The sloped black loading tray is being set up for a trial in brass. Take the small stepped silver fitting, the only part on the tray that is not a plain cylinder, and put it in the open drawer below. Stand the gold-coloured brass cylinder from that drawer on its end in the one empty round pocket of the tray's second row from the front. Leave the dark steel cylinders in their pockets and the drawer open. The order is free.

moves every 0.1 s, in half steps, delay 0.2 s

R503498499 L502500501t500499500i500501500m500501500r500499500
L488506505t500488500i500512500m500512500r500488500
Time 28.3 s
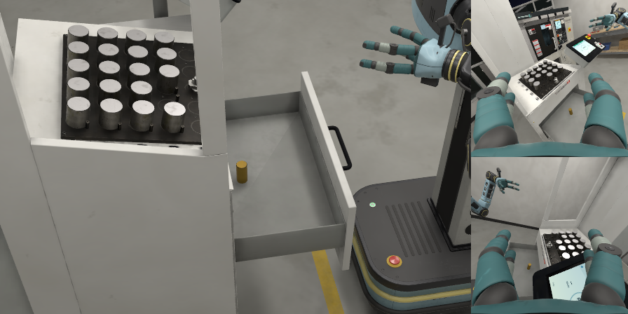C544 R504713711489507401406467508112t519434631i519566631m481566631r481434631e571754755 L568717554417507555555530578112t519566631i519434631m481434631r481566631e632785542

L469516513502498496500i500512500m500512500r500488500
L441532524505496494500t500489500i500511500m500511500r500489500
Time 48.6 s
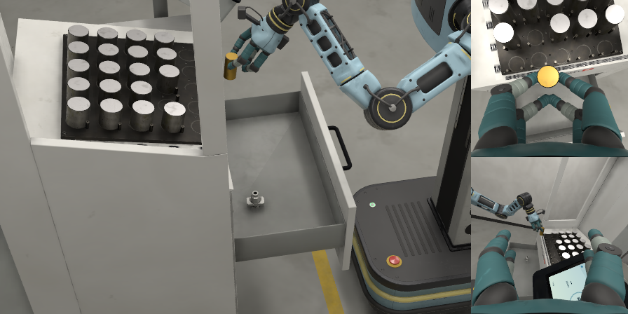C544 R504713711489507401406468508112t519434631i519566631m481566631r481434631e571754755 L496760603437577501504502600022t519518631i519479631m481495626r481505626e577763563

L389534466500492513500
L403556471499494511500
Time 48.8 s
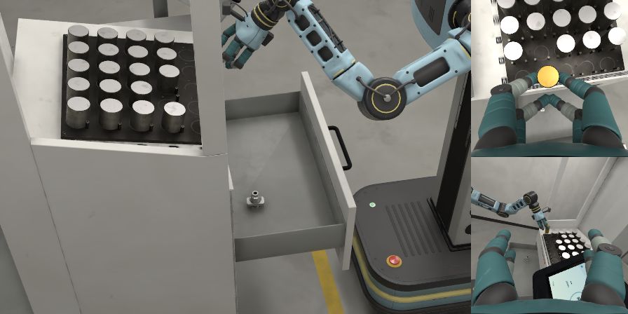C544 R504713711489507401406468508112t519434631i519566631m481566631r481434631e571754755 L486757600434575499501502600022t519518631i519479631m481495626r481505626e574759565

L426566478500496509500
L447566484
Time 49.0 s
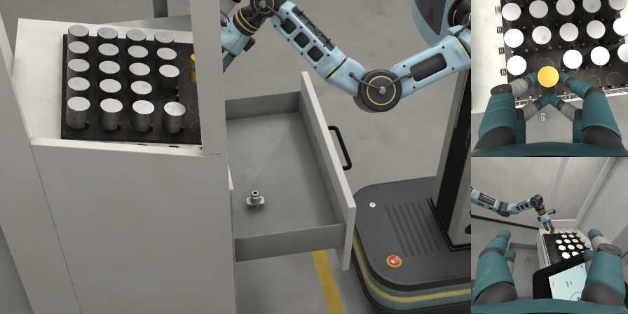C544 R504713711489507401406468508112t519434631i519566631m481566631r481434631e571754755 L478758598433574498499502600022t519518631i519479631m481495626r481505626e572756568

L467556490
L481544493
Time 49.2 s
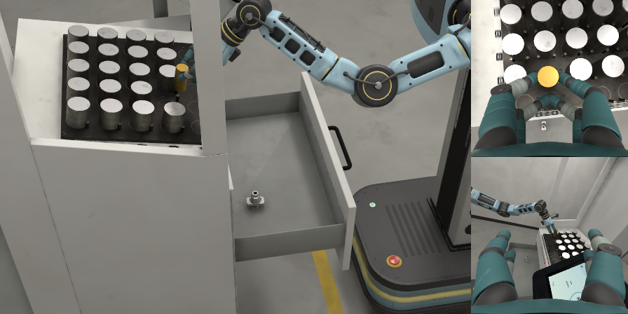C544 R504713711489507401406468508112t519434631i519566631m481566631r481434631e571754755 L467765595431573496497502600022t519518631i519479631m481495626r481505626e571756571

L492526498
Lt499470484i501545469
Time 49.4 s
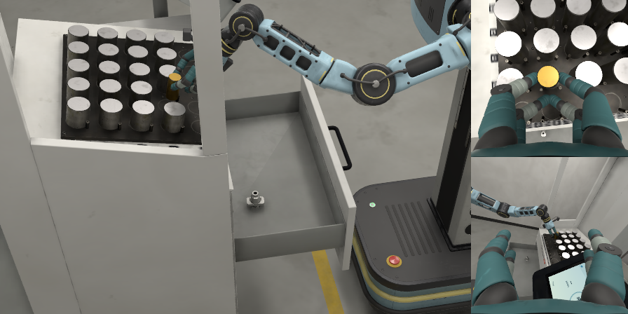C544 R504713711489507401406468508112t519434631i519566631m481566631r481434631e571754755 L464770594431572496496502600022t519518631i519479631m481495626r481505626e571756573

hold
L504498497
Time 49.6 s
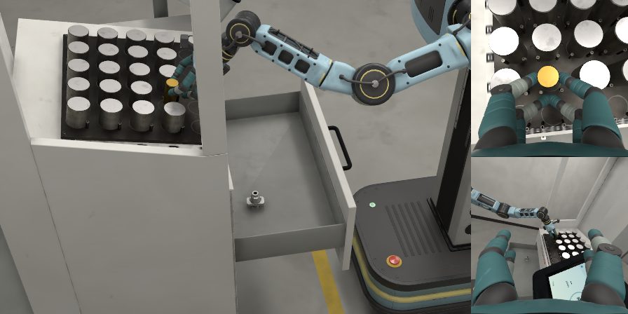C544 R504713711489507401406468508112t519434631i519566631m481566631r481434631e571754755 L462773594430572496496502600022t519518631i519479631m481495626r481505626e571757574

hold
hold
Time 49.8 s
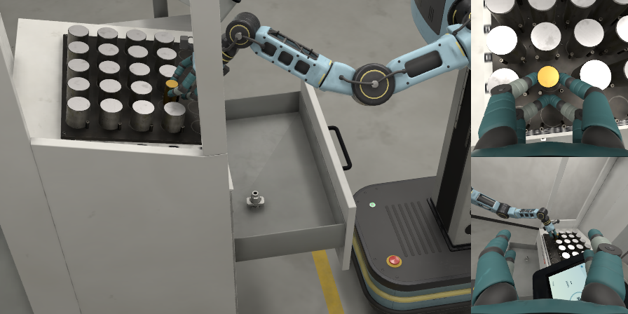C544 R504713711489507401406468508112t519434631i519566631m481566631r481434631e571754755 L462773594430571496496502600022t518518631i519479631m481495626r481505626e571757574

L503498499
L503504499
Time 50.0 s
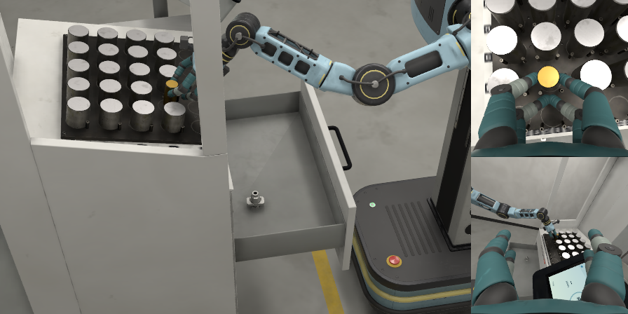C544 R504713711489507401406468508112t519434631i519566631m481566631r481434631e571754755 L462774594430571496496502600022t518518631i519479631m481495626r481505626e571757574

L502508501
L502510501
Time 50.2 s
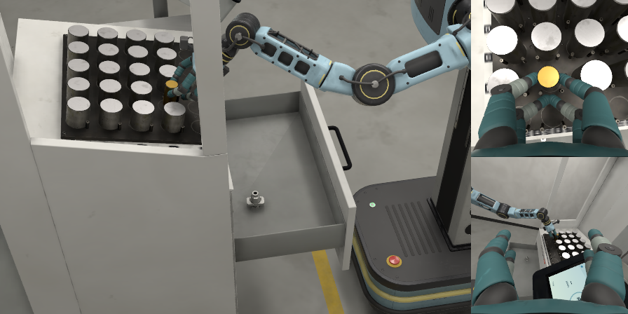C544 R504713711489507401406468508112t519434631i519566631m481566631r481434631e571754755 L462774594430571496496502600022t518518631i519479631m481495626r481505626e571757574

L500510500
L501510498
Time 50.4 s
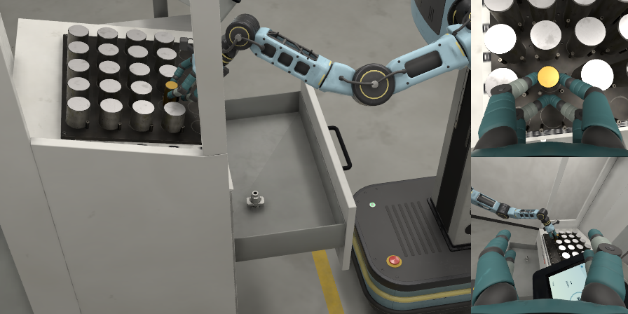C544 R504713711489507401406468508112t519434631i519566631m481566631r481434631e571754755 L462775594430571496496502600022t518518631i519479631m481495626r481505626e571757574

L501512498
L504496497
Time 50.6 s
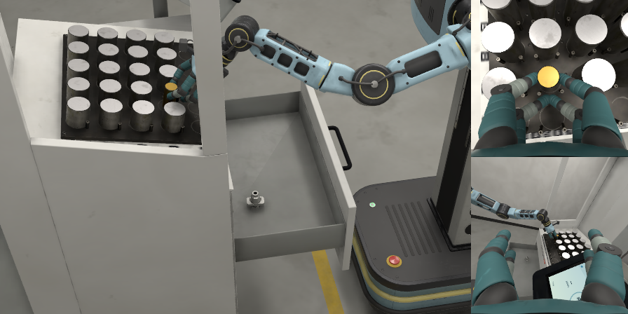C544 R504713711489507401406468508112t519434631i519566631m481566631r481434631e571754755 L461776595430571496496502600022t518518630i519479631m481495626r481505626e571758575

hold
hold
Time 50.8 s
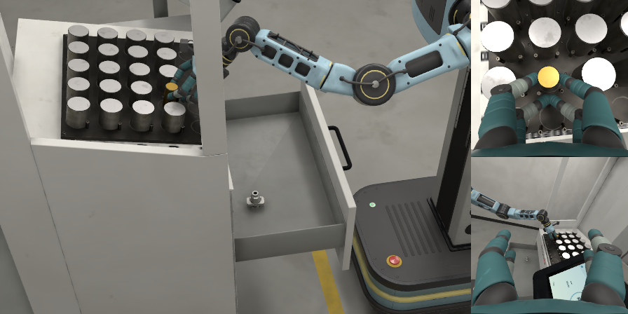C544 R504713711489507401406467508112t519434631i519566631m481566631r481434631e571754755 L462776595429571496496502600022t518518631i519479631m481495626r481505626e571758575

hold
hold
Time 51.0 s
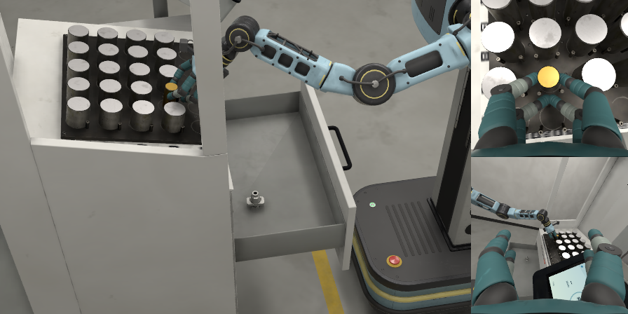C544 R504713711489507401406468508112t519434631i519566631m481566631r481434631e571754755 L462776594430571496496502600022t518518631i519479631m481495626r481505626e571758575

hold
L504498500t501476490i500537480m500522486r500478485
